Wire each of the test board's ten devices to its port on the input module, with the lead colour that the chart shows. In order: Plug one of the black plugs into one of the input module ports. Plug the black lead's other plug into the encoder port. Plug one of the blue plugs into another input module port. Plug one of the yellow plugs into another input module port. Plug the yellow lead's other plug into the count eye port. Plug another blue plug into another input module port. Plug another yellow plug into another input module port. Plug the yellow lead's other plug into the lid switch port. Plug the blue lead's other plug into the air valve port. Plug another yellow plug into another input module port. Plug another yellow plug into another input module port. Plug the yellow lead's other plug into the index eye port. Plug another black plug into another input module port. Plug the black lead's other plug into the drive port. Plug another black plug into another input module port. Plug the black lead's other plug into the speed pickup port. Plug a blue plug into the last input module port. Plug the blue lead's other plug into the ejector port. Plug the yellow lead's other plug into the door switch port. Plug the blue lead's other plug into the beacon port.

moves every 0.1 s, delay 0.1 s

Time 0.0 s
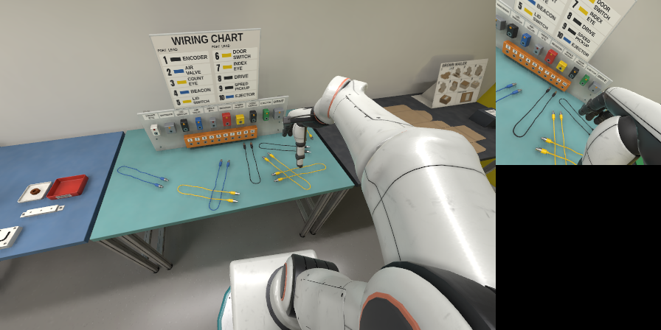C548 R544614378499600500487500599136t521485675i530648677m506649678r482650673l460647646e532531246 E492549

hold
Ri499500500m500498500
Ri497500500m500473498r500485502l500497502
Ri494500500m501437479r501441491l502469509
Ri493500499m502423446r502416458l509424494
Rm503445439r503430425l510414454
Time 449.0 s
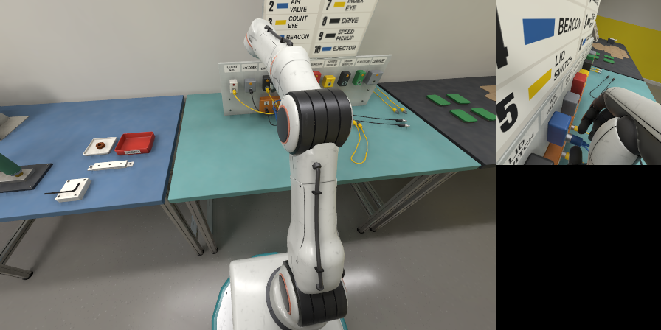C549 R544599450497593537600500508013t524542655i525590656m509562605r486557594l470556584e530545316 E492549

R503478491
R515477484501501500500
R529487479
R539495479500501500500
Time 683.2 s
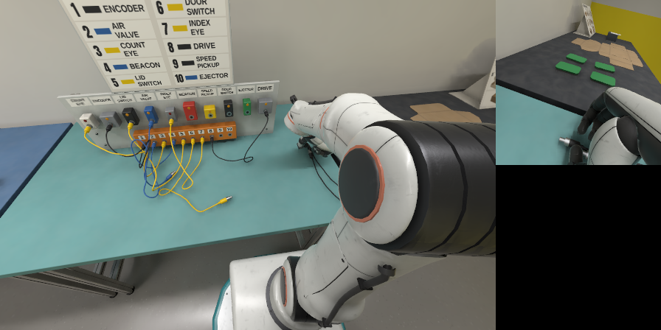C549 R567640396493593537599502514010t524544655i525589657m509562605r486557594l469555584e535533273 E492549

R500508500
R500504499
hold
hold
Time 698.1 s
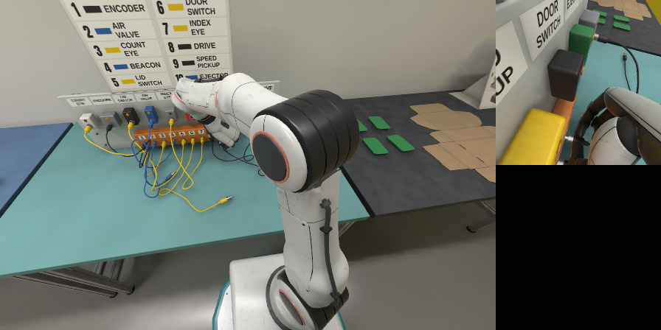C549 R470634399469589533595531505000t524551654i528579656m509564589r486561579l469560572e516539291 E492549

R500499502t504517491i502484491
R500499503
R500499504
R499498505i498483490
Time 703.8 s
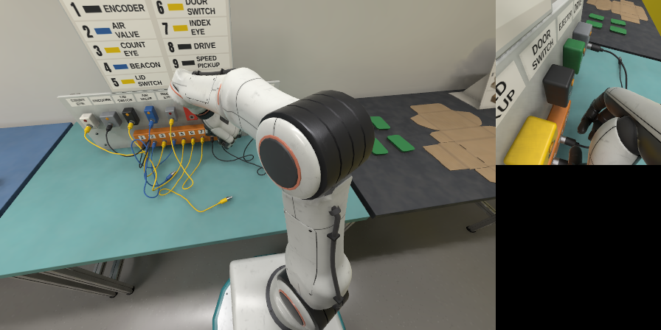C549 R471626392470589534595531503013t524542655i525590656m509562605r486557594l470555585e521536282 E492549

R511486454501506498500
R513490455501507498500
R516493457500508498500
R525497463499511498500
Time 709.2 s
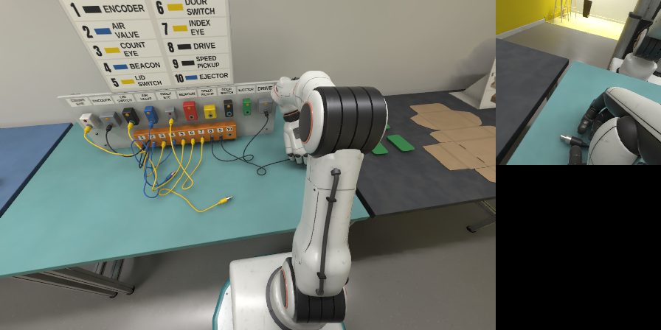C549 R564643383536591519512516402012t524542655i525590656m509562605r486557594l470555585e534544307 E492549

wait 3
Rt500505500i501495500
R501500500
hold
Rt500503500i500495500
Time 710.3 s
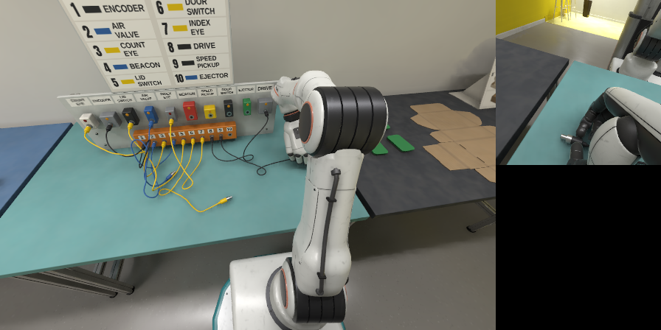C549 R564643383536591519512516402001t525549655i526581657m509562605r486557594l470555585e534544307 E492549

Rt500500499i500499500
Rt500503498i500497498m500500499r500500499l500500499
R500500499t501506496i501494496m500500496r500500496l500500496
R500501499t501509496i502491495m500500495l501500496
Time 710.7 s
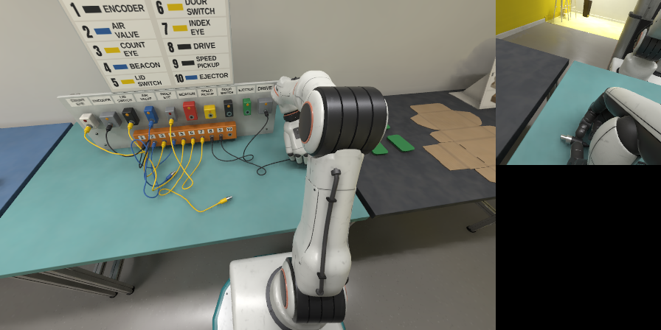C549 R564643383536591519512516402000t524550654i526580657m509562604r486557593l470555584e534544307 E492549

Rm500500495r500500496l501501496
Rt500507498i501494497m500500495r500500496l501501496
R501501499t500504499i500496499m500500496r500500496
Rm500500496r500501496l500501497
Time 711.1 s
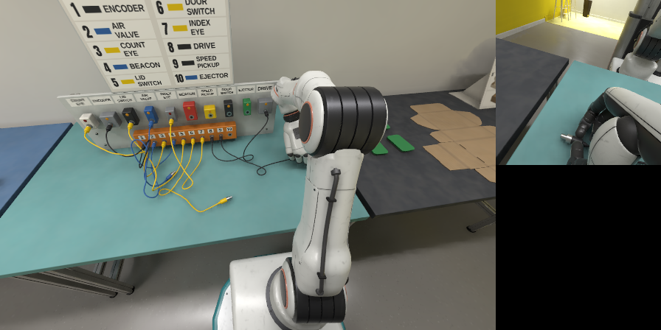C549 R564643383536591519512516402000t525551654i526579656m509562597r486557587l471556578e534544307 E492549

R500500499t500505498i500495498m500500496r499501496l500501497
Rt500506498i501494497m500500496r499501496l500501497
Rt500507497m500500496r499501496l500501497
Rt501508497i502493496m500501497
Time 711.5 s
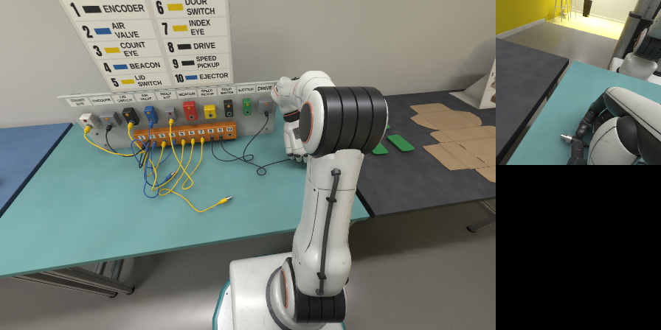C549 R564643383536591519512516402000t525551654i526579657m509562592r486558582l470558574e534544307 E492549

Rt501509496i502492495r500502498l500501498
Ri502491495m500502498r500502498l500501499
hold
Rr500502499
hold
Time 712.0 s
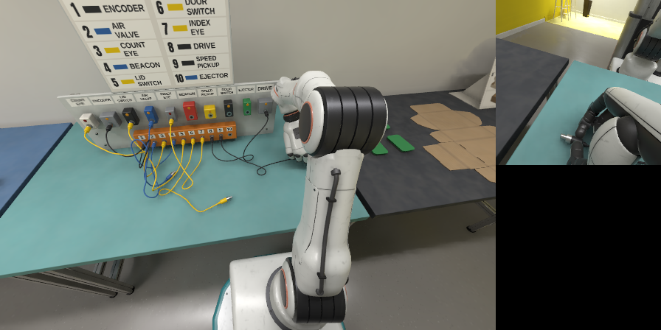C549 R564643383536591519512516402000t525551654i527579656m509564589r486561580l469559572e534544307 E492549

hold
R501501499
hold
R501500499
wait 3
R500496500
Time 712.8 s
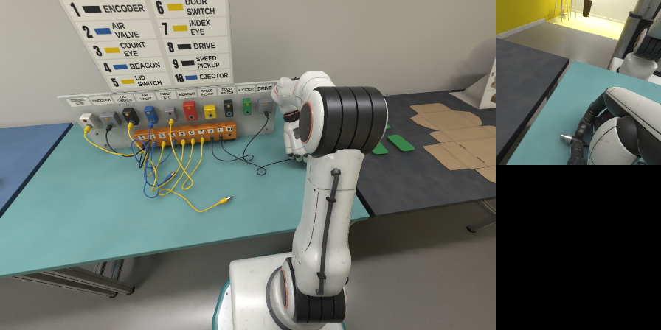C549 R564643383536591519512516402000t525551654i527579656m509564589r486561580l469559572e534544307 E492549

R500492499
R499486495500499500500t501506498i501494497
R498482490500498500500t500504498i500496498
R496476481500495500500
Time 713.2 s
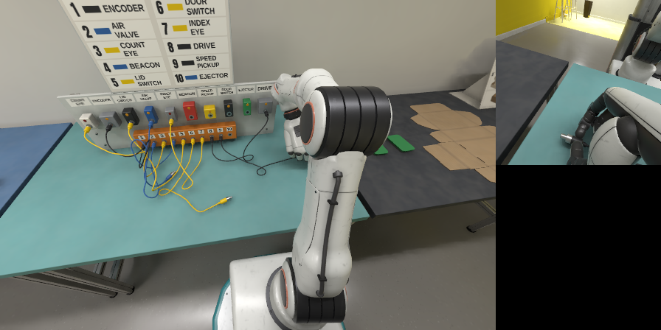C549 R563638381535591520514516402000t525551654i527579657m509564589r486561580l469559572e534542303 E492549

R494473474499493500500t500505498i500495497
R489472472498492499500t501507498i501494497
R483475474498490499500t501508497i501493496
R476479478498488499500i501492496
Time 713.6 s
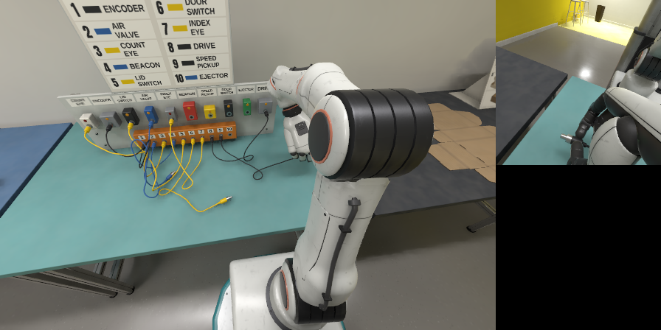C549 R558627370533591524528515405000t525551655i526579657m509564589r486561580l469559572e532536287 E492549

R471482481497487499500t501509496i502491495
R470484484497486499500
R470484485497486499500t501510496i502490495
R469484484497486499500
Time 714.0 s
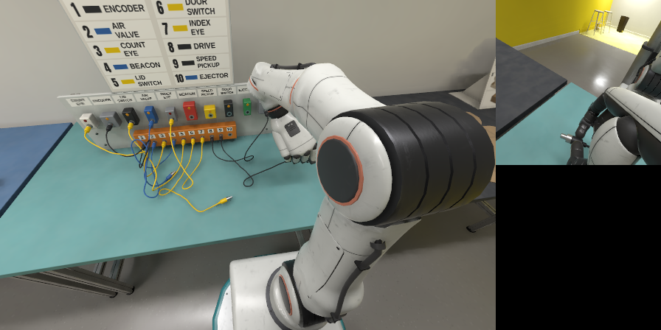C549 R545619363529592528548511413000t525551655i526579657m509564589r486561580l469559572e532534275 E492549

R469483485498485499500
R469485485498485499500
R468487485498486499500
R466490488498486498500
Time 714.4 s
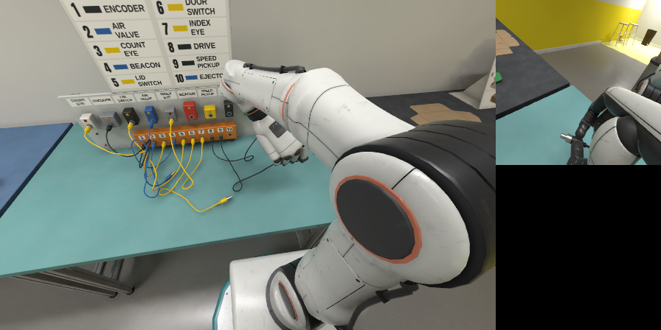C549 R531612356524592531567508426000t525551655i526579657m509564589r486561580l469559572e534533267 E492549

R464491491498485499500
R463492493498485499500
R465493495498486499500
R465494496498485499500
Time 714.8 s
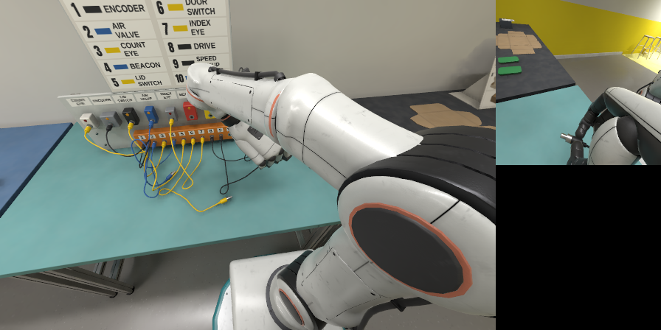C549 R515609353519592534582504443000t525551655i526579657m509564589r486561580l469559572e534533266 E492549

R464495495499485499500
R464495494499486499500
R463494495499485499500
R464495499499486500500
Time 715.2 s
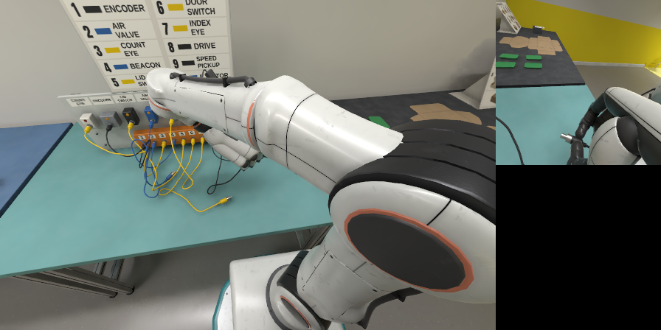C549 R500607351515592536592501460000t525551655i526579657m509564589r486561580l469559572e532533267 E492549

R463495503499487501500
R463497507500488501500
R464499510500489501500
R465500512500489501500
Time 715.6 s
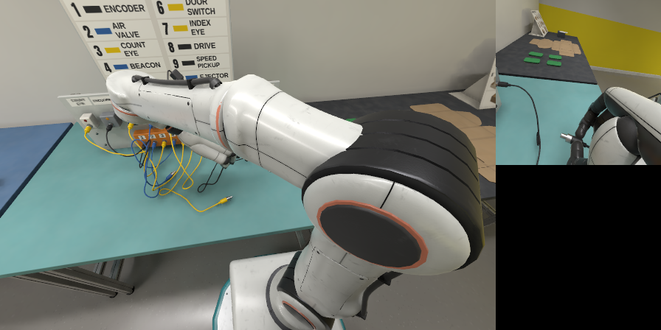C549 R481605353508593537598499480000t525551655i526579657m509564589r486561580l469559572e525534272 E492549

R466500513500489501500
R467500515501488501500
R469499519501488502500
R481500527501490502500
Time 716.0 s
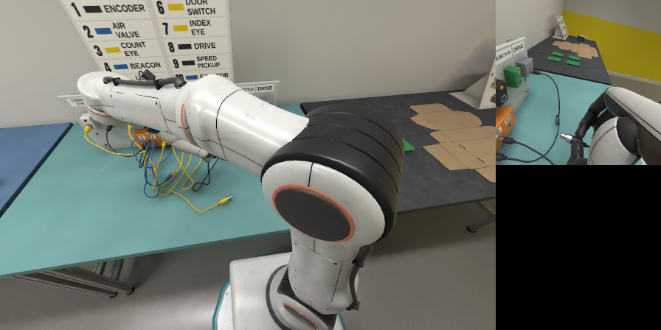C549 R468605358503593538600499495000t525551655i526579657m509564589r486561580l469559572e519535275 E492549

R495501535501491501500
R504502538501492501500
R508502537501494502500
R509502537501495502500
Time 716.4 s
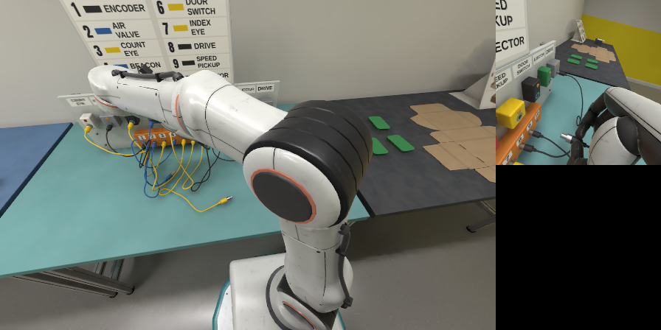C549 R465607375497593537600500508000t525551655i526579657m509564589r486561580l469559572e514537280 E492549

R507500537501496501500
R504499529
R501499521
R500498515
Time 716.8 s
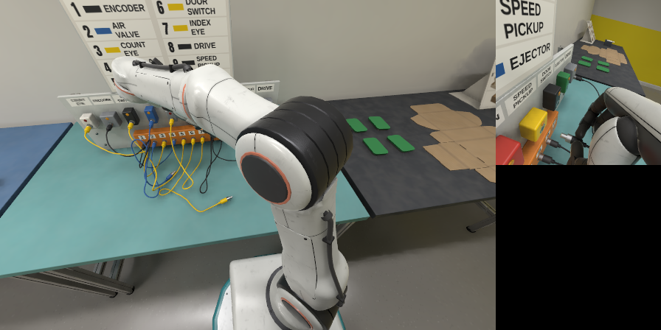C549 R466607388495593537599500512000t525551655i526579657m509564589r486561580l469559572e511539286 E492549

R500499511
R501499507t501508497i502491495
R501499505t500505498i501494497
R501499504501499500500t501504498i501495497
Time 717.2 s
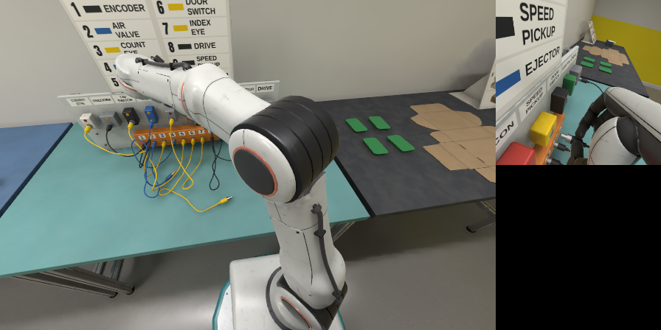C549 R465607392495592538599500512000t525551655i526579657m509564589r486561580l469559572e510540288 E492549

R501500503
hold
hold
hold
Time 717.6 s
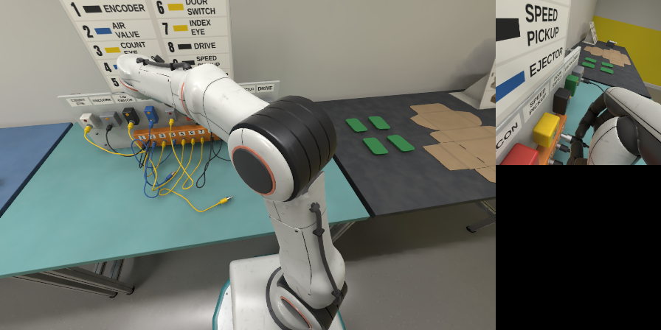C549 R465607393495592538599500512000t525551655i526579657m509564589r486561580l469559572e510540288 E492549

hold
hold
hold
hold
